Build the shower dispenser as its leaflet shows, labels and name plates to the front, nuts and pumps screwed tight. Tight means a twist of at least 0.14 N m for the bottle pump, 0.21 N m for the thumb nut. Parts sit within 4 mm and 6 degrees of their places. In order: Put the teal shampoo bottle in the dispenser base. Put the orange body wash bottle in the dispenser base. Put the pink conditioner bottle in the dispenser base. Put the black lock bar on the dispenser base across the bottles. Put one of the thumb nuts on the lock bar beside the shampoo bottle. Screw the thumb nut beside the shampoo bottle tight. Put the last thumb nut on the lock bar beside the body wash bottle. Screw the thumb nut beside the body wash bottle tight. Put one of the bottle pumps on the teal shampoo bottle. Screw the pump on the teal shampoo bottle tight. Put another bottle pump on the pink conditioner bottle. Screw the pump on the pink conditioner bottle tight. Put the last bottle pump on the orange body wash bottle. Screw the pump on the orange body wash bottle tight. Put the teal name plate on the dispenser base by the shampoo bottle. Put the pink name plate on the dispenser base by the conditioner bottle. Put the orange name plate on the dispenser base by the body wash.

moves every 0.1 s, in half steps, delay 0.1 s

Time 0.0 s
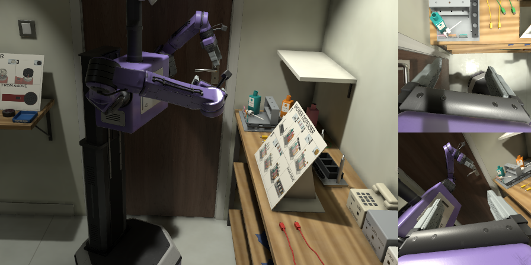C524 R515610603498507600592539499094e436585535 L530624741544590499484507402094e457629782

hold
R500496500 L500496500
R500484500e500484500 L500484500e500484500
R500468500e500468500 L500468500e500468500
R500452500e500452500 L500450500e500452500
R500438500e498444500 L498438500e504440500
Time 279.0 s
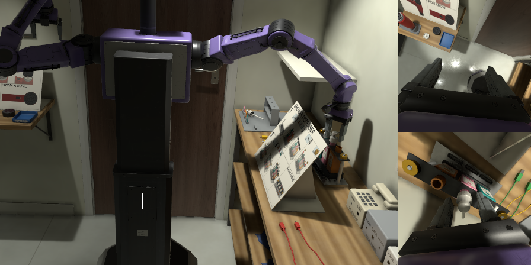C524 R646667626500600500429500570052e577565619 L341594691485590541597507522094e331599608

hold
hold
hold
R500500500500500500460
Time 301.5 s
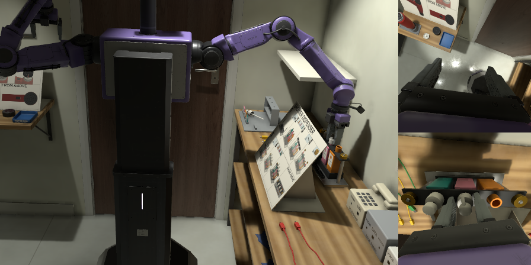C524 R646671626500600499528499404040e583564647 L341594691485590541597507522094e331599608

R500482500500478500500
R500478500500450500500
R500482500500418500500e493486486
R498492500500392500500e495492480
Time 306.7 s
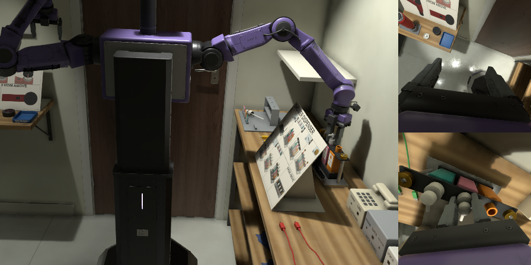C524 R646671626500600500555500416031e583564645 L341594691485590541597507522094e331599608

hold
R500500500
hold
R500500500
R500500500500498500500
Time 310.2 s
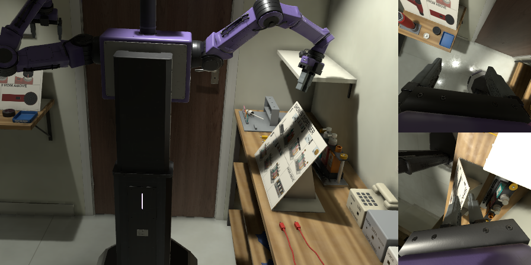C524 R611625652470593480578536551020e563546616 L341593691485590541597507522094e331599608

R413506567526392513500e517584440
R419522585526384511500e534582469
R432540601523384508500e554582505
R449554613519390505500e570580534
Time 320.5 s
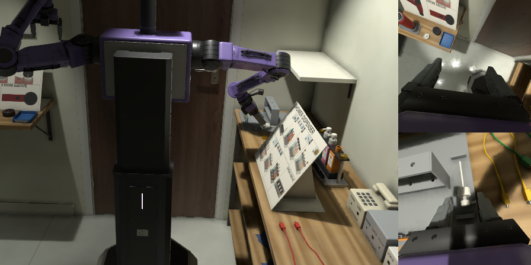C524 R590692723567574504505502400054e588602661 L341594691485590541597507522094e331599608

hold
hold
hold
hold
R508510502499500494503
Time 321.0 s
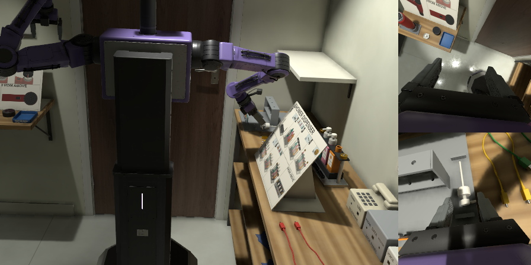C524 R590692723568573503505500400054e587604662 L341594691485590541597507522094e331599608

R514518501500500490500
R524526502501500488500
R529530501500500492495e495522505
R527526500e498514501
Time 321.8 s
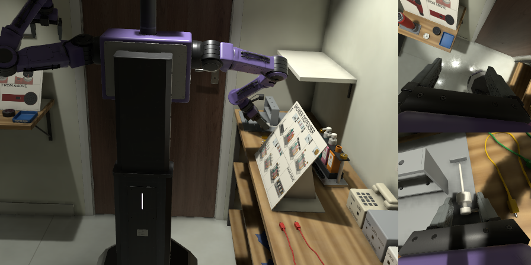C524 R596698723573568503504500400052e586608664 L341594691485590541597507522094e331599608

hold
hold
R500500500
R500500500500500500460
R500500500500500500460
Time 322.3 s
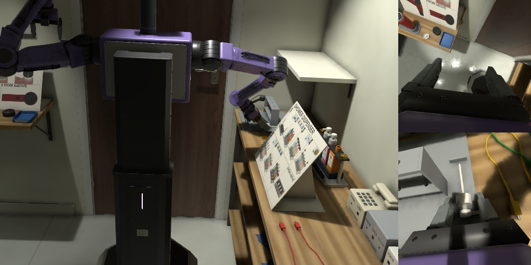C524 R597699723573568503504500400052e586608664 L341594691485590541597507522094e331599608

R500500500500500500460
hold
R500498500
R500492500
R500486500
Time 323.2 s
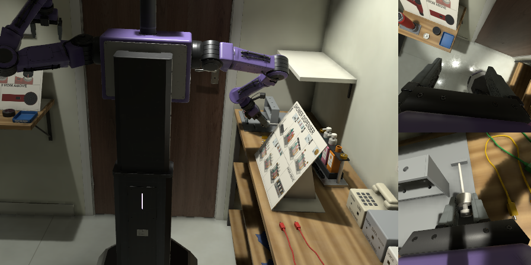C524 R597696723573568503505500400031e587606663 L341594691485590541597507522094e331599608

R500476500
hold
R500496500
hold
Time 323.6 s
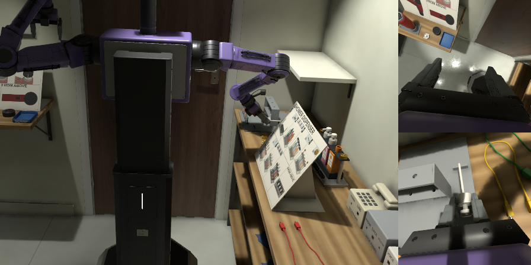C524 R597692723573568503504500400031e587604662 L341594691485590541597507522094e331599608

hold
R497482489501504506500
R491460477501510515500
R489430460504514526500
R484410449504518534500
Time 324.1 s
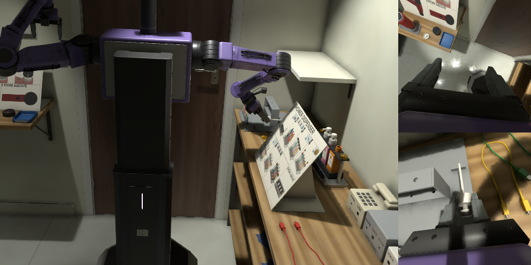C524 R596688721570572501502500400031e588602660 L341594691485590541597507522094e331599608

R480394437506518541500
R478384431507516545500e491402376
R478380429511514548500e476402364
R478380429510512550500
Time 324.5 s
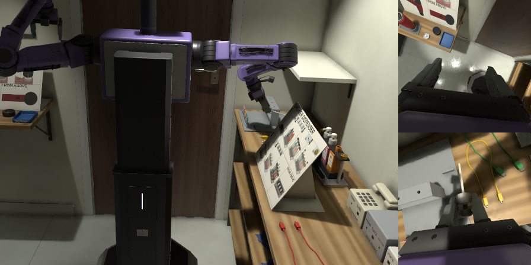C524 R593671712552585499492504400031e589588644 L341594691485590541597507522094e331599608

R482380432512510552500
R488382433512510552500
R496382433510512552500
R502382433507512553500
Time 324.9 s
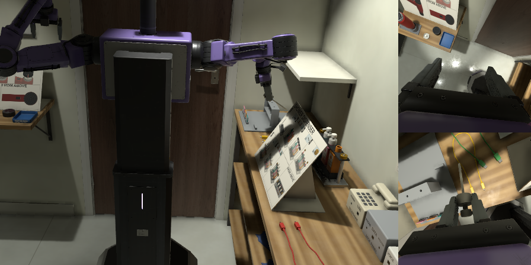C524 R591652700526596502484507401031e582576621 L341594691485590541597507522094e331599608

R512382433506514553500
R519380433503518554500
R530382429501522554500
R539384427499526553500
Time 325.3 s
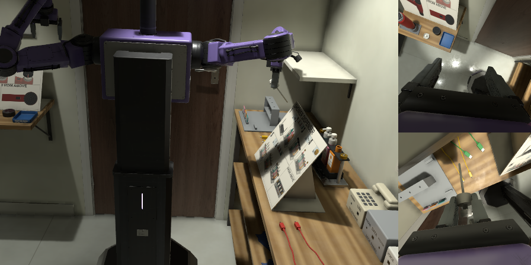C524 R593632689498600504474503404031e573572607 L341594691485590541597507522094e331599608

R549392426495534552500
R556402421490540551500
R566418417484552550500
R575436413480560547500
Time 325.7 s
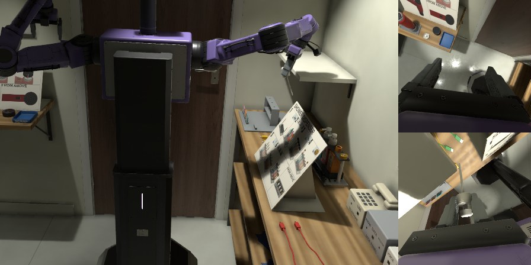C524 R600615677470595504456490411031e569564605 L341594691485590541597507522094e331599608

R583462407479572542500
R586488404480578538500
R585514399488580532500
R582534401496576524500
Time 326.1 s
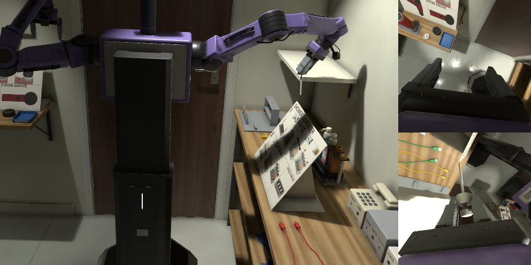C524 R613610662450586511430467436031e568556613 L341594691485590541597506522094e331599608

R576550401509568515500
R569560404517560508500
R565568403520552501500
R566572401519546497500
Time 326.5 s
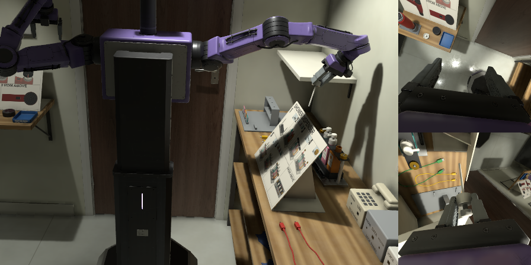C524 R626617646450579535414462465031e571561612 L341594691485590541597507522094e331599608

R570572398515542491500
R575572397507542487500
R571568402503542480500
R564562409502544476500
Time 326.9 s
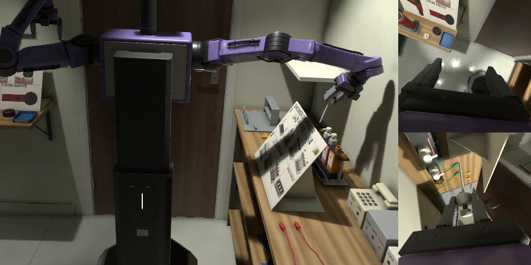C524 R638629629464577552407468484031e574573607 L341594691485590541597507522094e331599608

R550554422503542470500
R537548433506540467500
R526540445509536465500
R519534457512530466500
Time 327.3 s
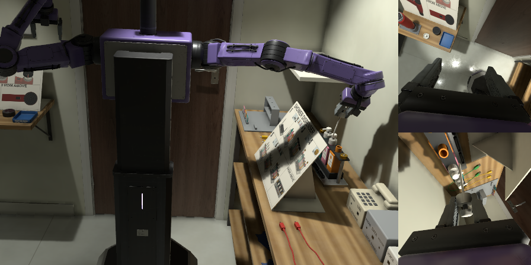C524 R646637617490579560402483506031e571579602 L341594691485590541597507522094e331599608

R511526472511522472500e458486463
R507518479510516478500e477470486
R503512486505510487500e490470500
R502506492e497482503
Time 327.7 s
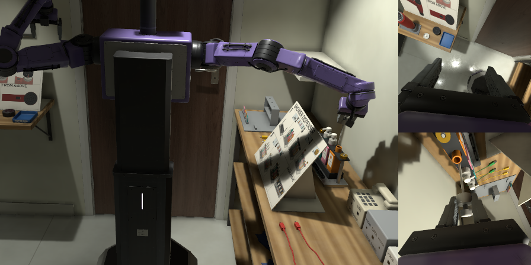C524 R648641612508576565402496517031e564578595 L341594691485590541597507522094e331599608

hold
hold
hold
hold
R500502502500506498500e497484503
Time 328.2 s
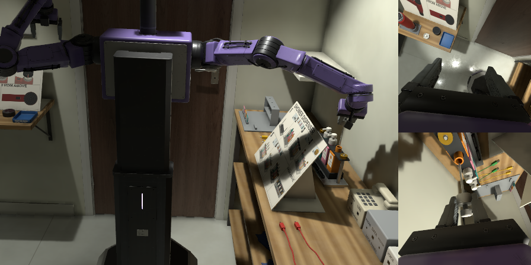C524 R648642611512575565402499519031e564575595 L341594691485590541597507522094e331599608

R498504500500510498500e496472507
R497510497500510498500
R499512498e504486509
R499520498e510494511
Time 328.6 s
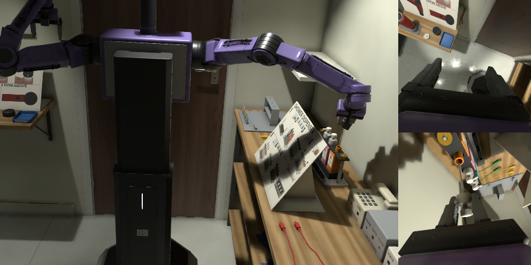C524 R648643611515574565403500523031e563572596 L341594691485590541597507522094e331599608

R500530500e514502512
R502548500e521514514
R502568500e528524519
R500584500e533536518
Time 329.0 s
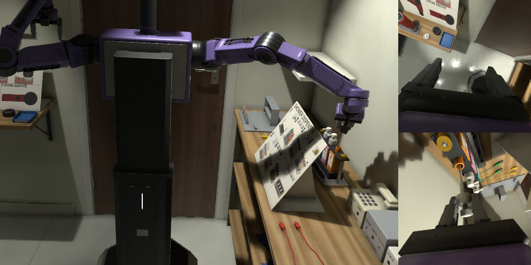C524 R648647611516574565403500524031e565573597 L341594691485590541597507522094e331599608

R500592500e528546513
R500584500
R500568502
R500548500
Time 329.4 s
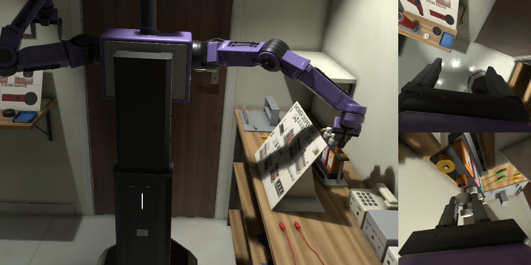C524 R648661611516574565403500524031e570580600 L341594691485590541597507522094e331599608

R500530500
R500516500
hold
hold
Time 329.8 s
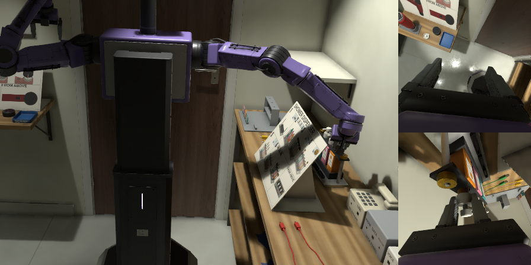C524 R648667611516574565403500524031e571584600 L341594691485590541597507522094e331599608

hold
hold
R500504500500500500519
hold
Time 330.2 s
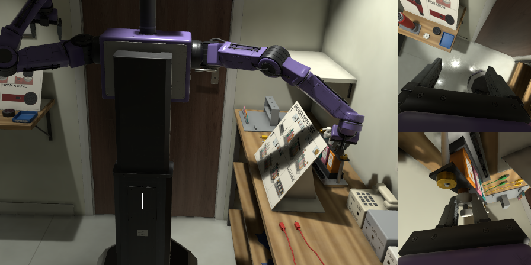C524 R648667611516574565403500524036e571584600 L341594691485590541597507522094e331599608

hold
hold
R499492496
R497482489
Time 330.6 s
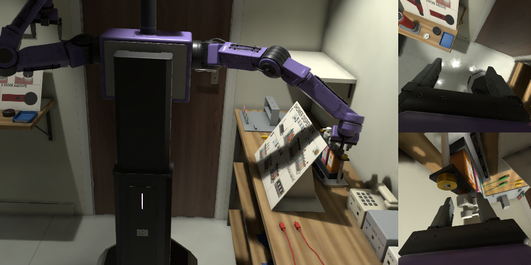C524 R648668611516574565403500524050e571584600 L341594691485590541597507522094e331599608

R497470481498498500500
R495456472496496499500
R495450472488490497505
R496452483478480497500
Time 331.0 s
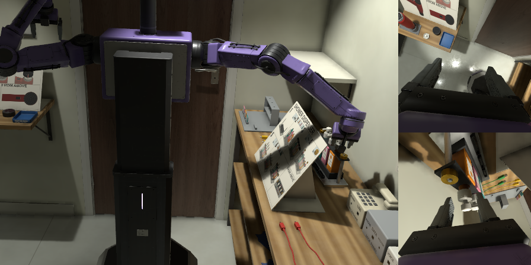C524 R647663608516575564403501523050e570582599 L342594691485590541597507522094e331599608

R497460495467468492497
R499470506460458486500
R500482508457450483500
R502490509457446483500
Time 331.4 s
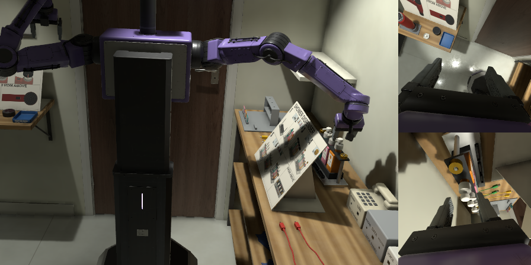C524 R647657607510585552400509504052e571573603 L341594691485590541597507522094e331599608

R501496504457446483500
R501498502458446486500
R501498502457446489500
R502498507457444491500
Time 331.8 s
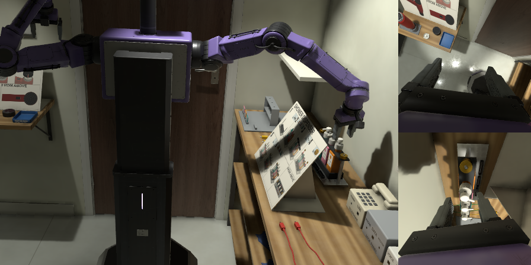C524 R647656608505595532405515471052e572565610 L341594691485590541597507522094e331599608

R501500511460448494500
R501502513463454499500
R501504511467462500500
R500506508475472502500
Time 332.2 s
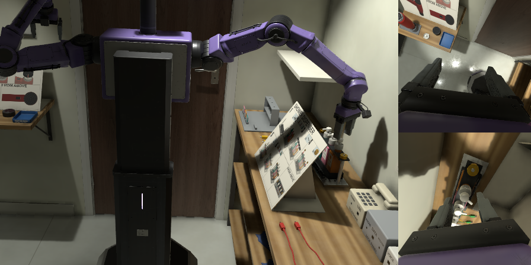C524 R647656609502599510418507443052e575560618 L341594691485590541597507522094e331599608

R501506504482480500500
R500504502
hold
hold
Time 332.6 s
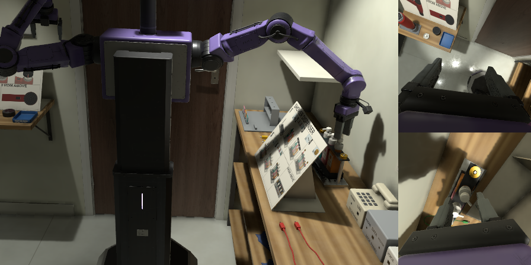C524 R647657610501600500425501434052e576559623 L341594691485590541597507522094e331599608

hold
R498516500500488502500
R498534501500478502500
R498546501500476502500e514526501
R500548502500484502500
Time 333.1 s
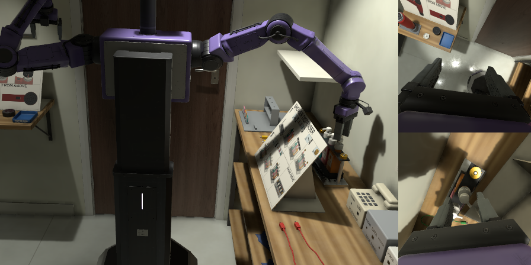C524 R647658610501600500427500431052e577560623 L341594691485590541597507522094e331599608

R500540500
R500532500
R500522500
R500518500
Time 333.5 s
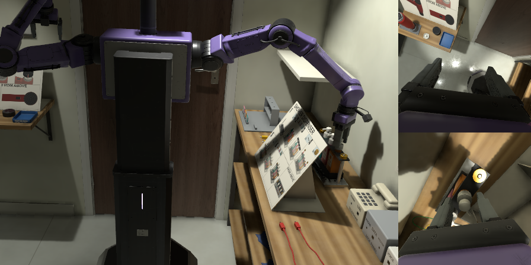C524 R647666610499600500434500425052e579564623 L342594691485590541597507522094e331599608

hold
R500506500
hold
hold
